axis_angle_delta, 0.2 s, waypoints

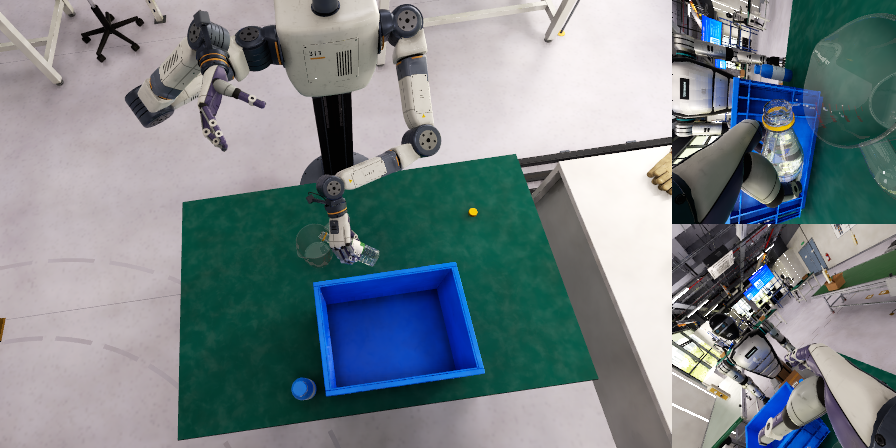R 491 -226 671, 71 66 -24, 67 -74 -4, 96, tips 15 -12 123, 21 106 124, 4 106 125, -13 107 122, -28 104 102. L 629 -18 161, 30 52 -80, -88 47 -2, 47, tips 17 -14 125, 21 -75 126, 3 -78 126, -13 -74 121, -28 -69 109. Camera 1042 -60 1350, -39 0 -92, 13 99 -6

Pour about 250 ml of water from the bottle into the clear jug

right position: -0.1 0.0 0.0
left position: 0.0 0.0 0.2; rotation: 0.85 -0.53 0.00 2.5; gripper: 3.2; thumb: 0.1 -3.4 -0.9; index: -0.1 2.0 -0.5; middle: 0.1 1.2 -0.3; ring: 0.1 0.4 -0.1; little: 0.0 0.0 0.0
